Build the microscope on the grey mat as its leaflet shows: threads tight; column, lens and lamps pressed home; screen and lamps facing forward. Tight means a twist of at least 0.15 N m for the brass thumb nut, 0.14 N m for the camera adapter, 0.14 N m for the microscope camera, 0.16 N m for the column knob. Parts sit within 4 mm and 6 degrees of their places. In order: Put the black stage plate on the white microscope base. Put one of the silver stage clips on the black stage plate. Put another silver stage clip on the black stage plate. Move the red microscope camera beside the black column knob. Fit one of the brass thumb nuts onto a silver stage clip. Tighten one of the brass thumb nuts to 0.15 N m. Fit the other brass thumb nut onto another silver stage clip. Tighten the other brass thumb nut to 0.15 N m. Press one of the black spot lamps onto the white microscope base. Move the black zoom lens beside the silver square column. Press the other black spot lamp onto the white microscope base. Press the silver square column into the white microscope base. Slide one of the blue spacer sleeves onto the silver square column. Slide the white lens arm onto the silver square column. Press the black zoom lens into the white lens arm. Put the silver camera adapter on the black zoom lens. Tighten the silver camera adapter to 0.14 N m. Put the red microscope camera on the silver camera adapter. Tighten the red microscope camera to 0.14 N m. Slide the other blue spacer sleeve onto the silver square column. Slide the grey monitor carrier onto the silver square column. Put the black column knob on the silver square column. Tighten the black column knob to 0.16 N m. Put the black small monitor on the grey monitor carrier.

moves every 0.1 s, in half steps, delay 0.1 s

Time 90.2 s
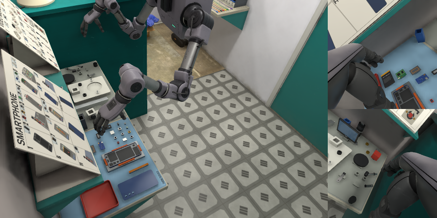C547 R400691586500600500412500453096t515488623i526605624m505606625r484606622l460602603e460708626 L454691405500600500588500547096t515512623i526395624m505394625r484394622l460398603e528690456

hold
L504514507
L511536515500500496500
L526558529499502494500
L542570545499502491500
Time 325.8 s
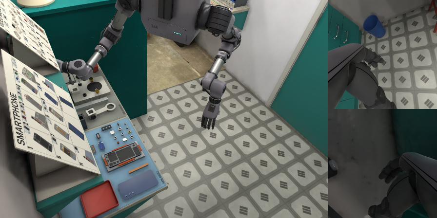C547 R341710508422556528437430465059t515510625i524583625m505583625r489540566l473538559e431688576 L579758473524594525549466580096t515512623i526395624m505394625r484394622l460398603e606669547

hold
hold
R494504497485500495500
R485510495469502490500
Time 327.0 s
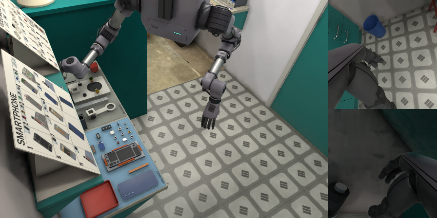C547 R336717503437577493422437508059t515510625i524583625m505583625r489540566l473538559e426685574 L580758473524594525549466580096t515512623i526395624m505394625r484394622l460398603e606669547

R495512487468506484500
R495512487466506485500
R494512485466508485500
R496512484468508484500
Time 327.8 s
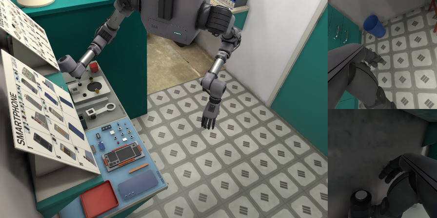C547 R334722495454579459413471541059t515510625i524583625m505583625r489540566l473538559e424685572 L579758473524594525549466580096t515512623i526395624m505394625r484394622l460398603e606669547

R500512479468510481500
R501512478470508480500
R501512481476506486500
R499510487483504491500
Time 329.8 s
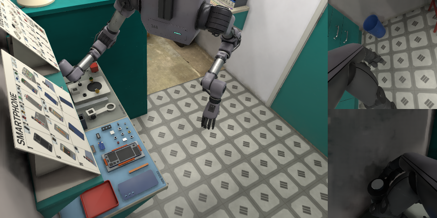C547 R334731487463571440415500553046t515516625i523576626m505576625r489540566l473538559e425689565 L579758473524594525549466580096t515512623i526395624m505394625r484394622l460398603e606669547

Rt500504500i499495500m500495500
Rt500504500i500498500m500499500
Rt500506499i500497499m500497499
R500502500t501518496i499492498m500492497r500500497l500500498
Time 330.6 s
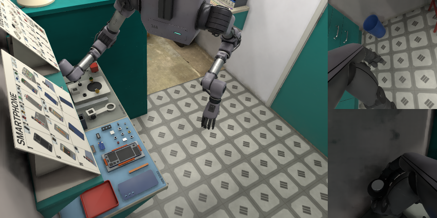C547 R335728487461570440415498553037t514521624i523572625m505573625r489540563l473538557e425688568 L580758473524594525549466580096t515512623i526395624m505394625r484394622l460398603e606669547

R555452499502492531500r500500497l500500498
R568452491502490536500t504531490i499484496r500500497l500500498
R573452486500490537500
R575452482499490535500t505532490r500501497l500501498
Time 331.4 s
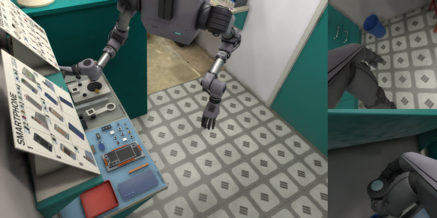C547 R365706483440546434421455541037t515520624i523572625m505572625r488541557l473539553e447692579 L580758473524594525549466580096t515512623i526395624m505394625r484394622l460398603e606669547

R595458485498486529500
R598464485499484526500
R598474485502484520500
R592492487508484507500
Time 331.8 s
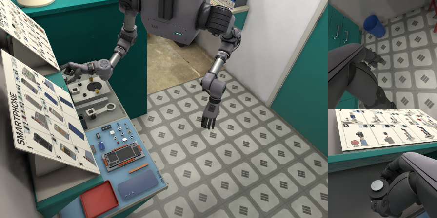C547 R386697480439534428428439533037t515520624i523572625m505571625r488542556l472539551e461693582 L580758473524594525549466580096t515512623i526395624m505394625r484394622l460398603e606669547

R584514486512484493500
R553534488511484480500
R519544489508486470500
R495548487506488466500
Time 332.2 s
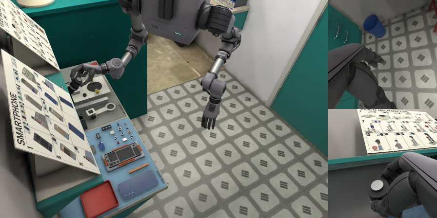C547 R401701477450544425420444520037t515520624i523572625m505571625r488542556l472539551e475692582 L580758473524594525549466580096t515512623i526395624m505394625r484394622l460398603e606669547

R482550485507490464500
R472550479505490465500
R462548474505488465500
R448544465506486466500
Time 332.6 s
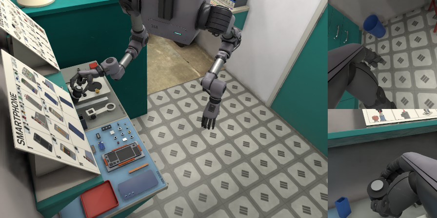C547 R397713473470558424407466511037t515520624i523572625m505571625r488542556l472539551e470695578 L580758473524594525549466580096t515512623i526395624m505394625r484394622l460398603e606669547

R438540457507482468500
R436532449509478472500
R440526447511476475500
R448518445513474479500
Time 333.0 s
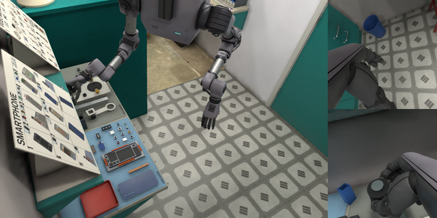C547 R386722463496566425401488495037t515520624i523572625m505571625r488542556l472539551e452697569 L579758473524594525549466580096t515512623i526395624m505394625r484394622l460398603e606669547

R454516448512472484500
R471522466508480491500
R488532486504490495500
R499526498
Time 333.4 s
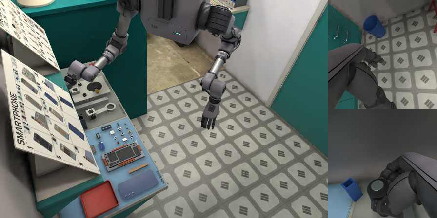C547 R378727454516570430403500478037t515520624i523572625m505571625r488542556l472539551e440697561 L579758473524594525549466580096t515512623i526395624m505394625r484394622l460398603e606669547

hold
hold
hold
R500504500
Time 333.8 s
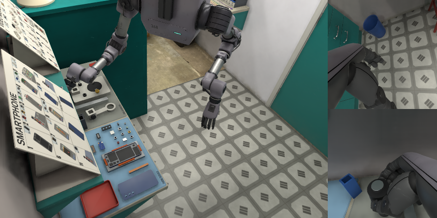C547 R378729454516570431403500477037t515520624i523572625m505571625r488542556l472539551e441697561 L579758473524594525549466580096t515512623i526395624m505394625r484394622l460398603e606669547

R500508500
R498510501
R498508501
R500498500
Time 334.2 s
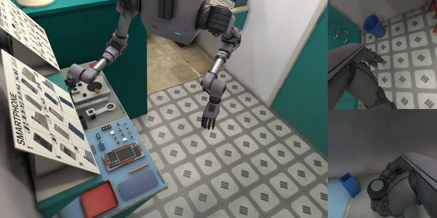C547 R378731454516570430403500477037t516520624i523572625m505571625r488542556l472539551e441697561 L579758473524594525549466580096t515512623i526395624m505394625r484394622l460398603e606669547

R501498502
hold
hold
hold
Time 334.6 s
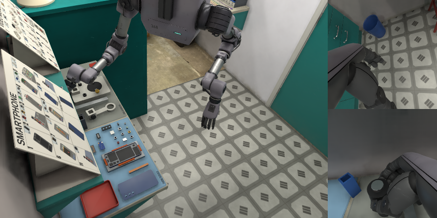C547 R378730454516570431403500477037t516520624i523572625m505571625r488542556l472539551e441697561 L579758473524594525549466580096t515512623i526395624m505394625r484394622l460398603e606669547

hold
Rt502529492i499485496m500487496r500501500l500501500
R499498503t501513498i500493499m500494499
Rt500499500i500501500m500500501r500499500l500499500
Rm500501500r500499500l500499500
Ri500501500
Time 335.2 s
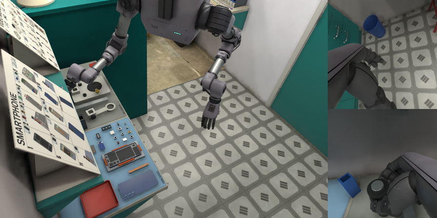C547 R378730454516570431403500477041t516517625i523573626m505573626r488542556l472539551e441697561 L579758473524594525549466580096t515512623i526395624m505394625r484394622l460398603e606669547

Rt500500499i500501500m500501499
R501498502t500499500i500502500m500502500
R499496503t500495500i501505500m500506500r500500501l500500501
R498492508t500493500i501508500m500509500r500499505l500499504
R496488514t500493500i501508500m500508500l500499505
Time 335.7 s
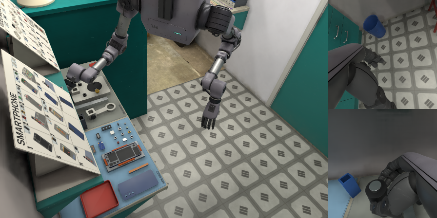C547 R378730455516570431403500477047t516515624i523577626m505577625r488542557l473539551e440696562 L580758473524594525549466580096t515512623i526395624m505394625r484394622l460398603e606669547

R496484516t500496500r500499506l500499505
R497484518r500499505l500499505
R497488511r500499504
Rt500501500r500500503
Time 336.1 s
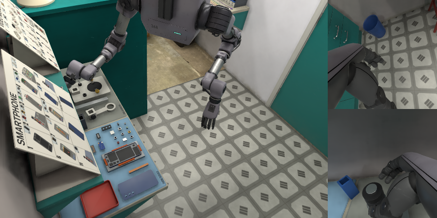C547 R377726458516570431403500477059t516509624i524583626m505583625r489540564l473537558e437694567 L579758473524594525549466580096t515512623i526395624m505394625r484394622l460398603e606669547

hold
Rr500500501
hold
Rt499498500i500503500m500496498
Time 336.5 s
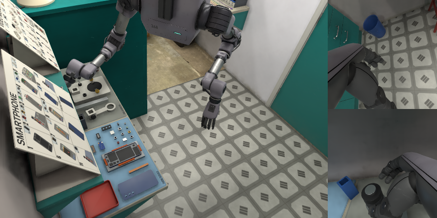C547 R377726458516570431403500477058t516510624i524583626m505583625r489540566l473537559e437694567 L579758473524594525549466580096t515512623i526395624m505394625r484394622l460398603e606669547

Rt499491501i501510501m500482489
Rt499483500i501514501m500464468
Rt500481499i502517499m500467460
Rt500486498i501512498m500481462
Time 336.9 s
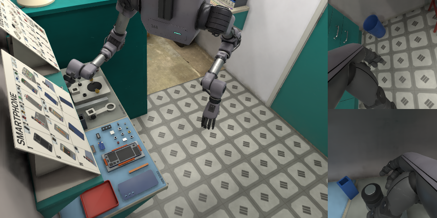C547 R377726458516570431403500477064t514495625i525599626m505549596r489540566l473537559e437694567 L579758473524594525549466580096t515512623i526395624m505394625r484394622l460398603e606669547

Rt501493498m500494479
hold
Rm500500497
R501500502t500506501i500498500
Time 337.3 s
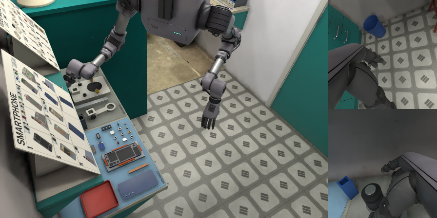C547 R377726458516570431403500477071t515488623i526605625m505543575r489540566l473537559e437694567 L579758473524594525549466580096t515512623i526395624m505394625r484394622l460398603e606669547

R499498505504496507500t500510501i500495501m500500499
R494496510506492515500t499512501i499492501
R492492514508486523500t500512501i500493500
R491490517511482528500t500511500i500495498
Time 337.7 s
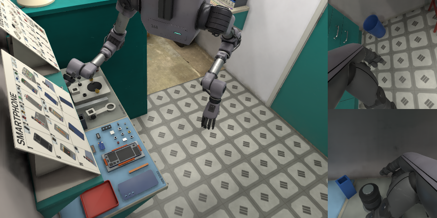C547 R376725460513575435405491471054t515500624i525594628m505543574r489540566l473537559e436693569 L580758473524594525549466580096t515512623i526395624m505394625r484394622l460398603e606669547

R492490518512482530500t500512500i500497498
R494490517512482530500t500512500i500496499
R493490516512482530500t500512500i500493500
R493490516512482530500t500510500i499490500
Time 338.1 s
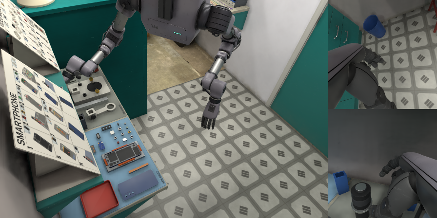C547 R374723464504582443414474457037t515515624i524588626m505543574r489540566l473537559e434690574 L580758473524594525549466580096t515512623i526395624m505394625r484394622l460398603e606669547

R493488516515482530500t500508500i499489500
R493488516515482530500t500506500i499489500
R492488514512482530500t500499500i499489500
R492488514513482531500t500501500i500495500
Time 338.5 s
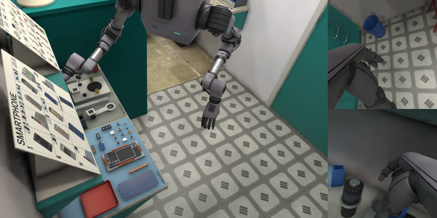C547 R372721468491587452429461442022t515522624i523575626m505543574r489540566l473537559e430686578 L580758473524594525549466580096t515512623i526395624m505394625r484394622l460398603e606669547

R494488513514484529500t500502500i500495500
R493488511514484529500t500503499i500496499
R493486511515482530500t501510498i499489498m500500497r500500498l500501498
R493486511515482530500t500499500i500499500m500501500r500500499l500500501
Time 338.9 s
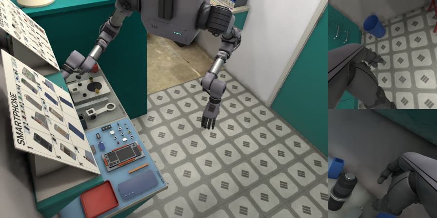C547 R370718471476589460447454429015t515525624i522568625m505543574r489540566l473537559e428683582 L579758473524594525549466580096t515512623i526395624m505394625r484394622l460398603e606669547

R494488510514484529500t500504499i500496499m500500499l500501500
R496488509514484529500t499496501i500504501m500500502r500500501l500500501
R493488511517484529500
R486488515520488530500
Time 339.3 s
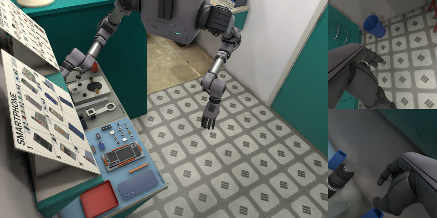C547 R368715474461586467467453418016t515525624i522568625m505544574r489540566l473538559e424679585 L580758473524594525549466580096t515512623i526395624m505394625r484394622l460398603e606669547

R473496525520496527500
R461506536522502527500
R450514549526510525500
R442516556526514522500
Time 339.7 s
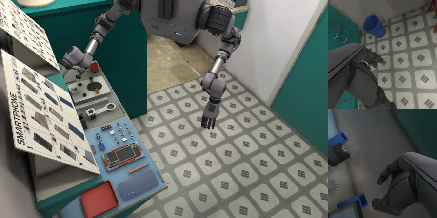C547 R359716482444581482475462411017t515524624i522568625m505544574r489540566l473538559e420673587 L579758473524594525549466580096t515512623i526395624m505394625r484394622l460398603e606669547

R437518564525518520500
R433522568522520515500
R438534568514524501500
R445542564507526489500
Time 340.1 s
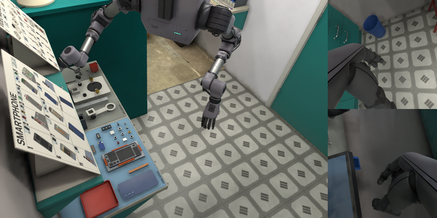C547 R344721497436576503464474410017t515524624i522568625m505544574r489540566l473538559e416668589 L579758473524594525549466580096t515512623i526395624m505394625r484394622l460398603e606669547

R457544554500526479500
R467542542495526475500
R476536530491526473500
R482532517488524475500
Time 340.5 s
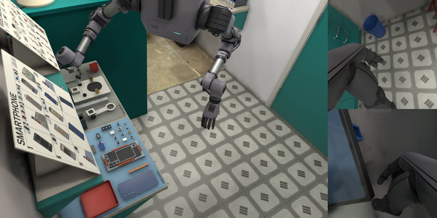C547 R337731507452587512444480420017t515524624i522568625m505544574r489540566l473538559e414668587 L579758473524594525549466580096t515512623i526395624m505394625r484394622l460398603e606669547

R486528512485522474500
R491526508485522474500
R493524504485522474500
R495524499482520473500
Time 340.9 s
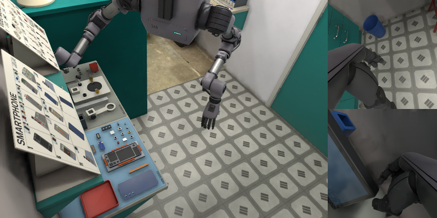C547 R335737509472596508428484433017t515524624i522568625m505544574r489540566l473538559e413670584 L579758473524594525549466580096t515512623i526395624m505394625r484394622l460398603e606669547

R497522495481518474500
R499520491481518474500
R504516484480518473500
R506512478480518473500
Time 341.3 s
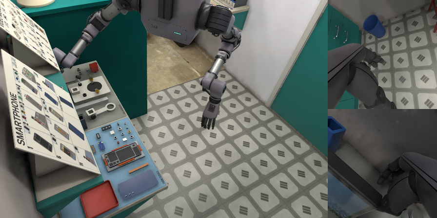C547 R336742506493600495416491446017t515524624i522568625m505544574r489540566l473538559e412671581 L580758473524594525549466580096t515512623i526395624m505394625r484394622l460398603e606669547

R508508474479514475500
R510506469477512476500
R514502464474512475500
R518498462473510474500
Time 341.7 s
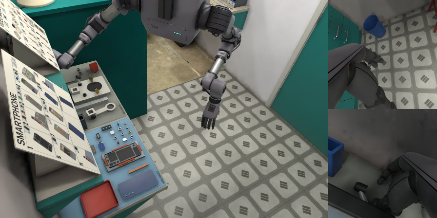C547 R339743499510597477410499456017t515524624i522568625m505544574r489540566l473538559e411673577 L579758473524594525549466580096t515512623i526395624m505394625r484394622l460398603e606669547

R514500476476510474500
R509504492479512475500
R506504499482510480500
R503502501488506486500
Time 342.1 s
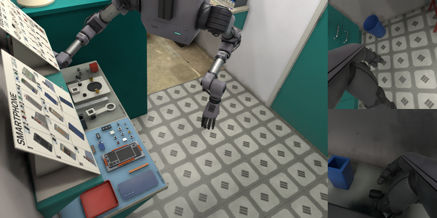C547 R342743495524589461408508462017t515524624i522568625m505544574r489540566l473538559e410671577 L579758473524594525549466580096t515512623i526395624m505394625r484394622l460398603e606669547

R500500500493504492500
R500500500
hold
hold
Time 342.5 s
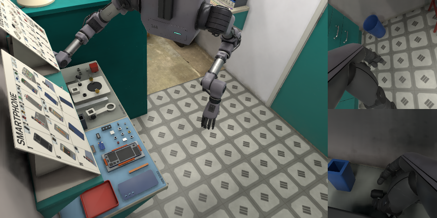C547 R343743495527587458407511463017t515524624i522568625m505544574r489540566l473538559e409671577 L580758473524594525549466580096t515512623i526395624m505394625r484394622l460398603e606669547

R501508497
R504516495500498500500
R506520494
R504516495t500502500i500499500
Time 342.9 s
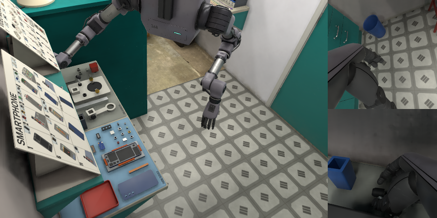C547 R343746494527587458408511463017t515524624i522568625m505544574r489540566l473538559e411673575 L580758473524594525549466580096t515512623i526395624m505394625r484394622l460398603e606669547

R502510496t500505500i499495500
R502508499500498500500
Rt500505500i499495500
Rt500504500i499495500
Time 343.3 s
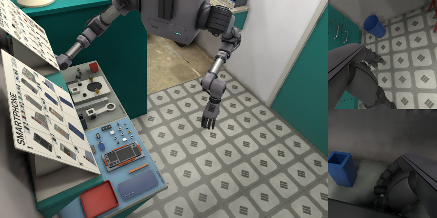C547 R344748494527586458408511462010t515529624i522564626m505544574r489540566l473538559e411675574 L579758473524594525549466580096t515512623i526395624m505394625r484394622l460398603e606669547

Rt500504500i499495500
Rt500504500i500499500
Rt501508498i499491497m500500499r500500499
Rt502517494i499482493m500500497r500500497l500500497
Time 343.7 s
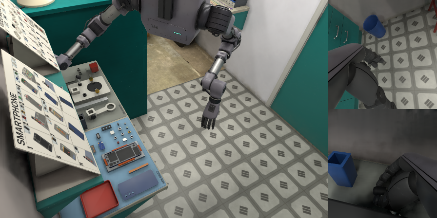C547 R344748494527587458408511462007t515531625i522562626m505544574r489540566l473538559e411675574 L579758473524594525549466580096t515512623i526395624m505394625r484394622l460398603e606669547

Rt503524490i498475488
Rm500500497r500500497
R498498501t504520493i498479491m500500497r500500497l500500498
R493488504502498503500t505512497i499488496m500500497l500500498
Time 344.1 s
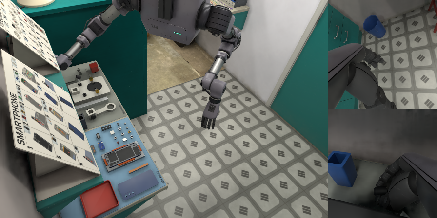C547 R344748494527587458408511462004t512533623i522560625m505544571r489540562l473538556e411675574 L580758473524594525549466580096t515512623i526395624m505394625r484394622l460398603e606669547

R488478507505494509500m500500497r500500497l500500498
R485482513512488516500m500500497r500501497l500501498
R482490517516482523500m500500497l500501498
R482496517518480527500m500500497r500501497l500501498
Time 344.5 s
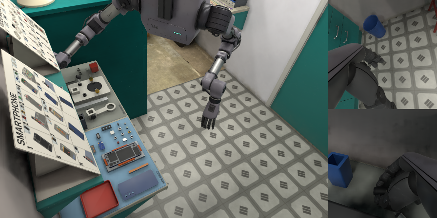C547 R340745497520592467411503454005t514532624i522560625m505544567r488541558l473539553e410672576 L579758473524594525549466580096t515512623i526395624m505394625r484394622l460398603e606669547

R483498519519480526500
R485498518521478525500m500500497r500501498l500501498
R485496518520478523500
R486496515518480524500
